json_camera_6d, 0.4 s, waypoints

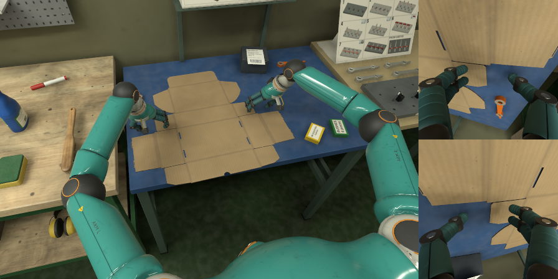R 196 -133 1052, -34 39 86, -91 11 -41, 72, tips 0 -45 145, 12 44 147, -12 44 147. L -208 -50 972, 13 34 93, -96 27 4, 71, tips 0 44 145, 12 -44 147, -12 -44 146. Base. Camera 1608, 3 -63 -78
{"right": {"position": [0.196, -0.133, 1.052], "rotation": [0.253, 0.915, -0.313, -0.905, 0.110, -0.410], "gripper": 0.072, "thumb": [0.000, -0.045, 0.145], "index": [0.012, 0.044, 0.147], "middle": [-0.012, 0.044, 0.147]}, "left": {"position": [-0.208, -0.050, 0.972], "rotation": [0.235, 0.900, -0.367, -0.963, 0.268, 0.039], "gripper": 0.071, "thumb": [0.000, 0.044, 0.145], "index": [0.012, -0.044, 0.147], "middle": [-0.012, -0.044, 0.146]}, "base": [0.000, 0.000, 0.000]}

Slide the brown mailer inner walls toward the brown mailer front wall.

{"right": {"position": [0.201, -0.115, 1.042], "rotation": [0.253, 0.912, -0.324, -0.906, 0.105, -0.410], "gripper": 0.072, "thumb": [0.000, -0.046, 0.146], "index": [0.012, 0.044, 0.147], "middle": [-0.012, 0.044, 0.147]}, "left": {"position": [-0.204, -0.033, 0.963], "rotation": [0.239, 0.896, -0.375, -0.961, 0.274, 0.042], "gripper": 0.073, "thumb": [0.000, 0.046, 0.145], "index": [0.012, -0.045, 0.147], "middle": [-0.012, -0.045, 0.146]}, "base": [0.000, 0.000, 0.000]}
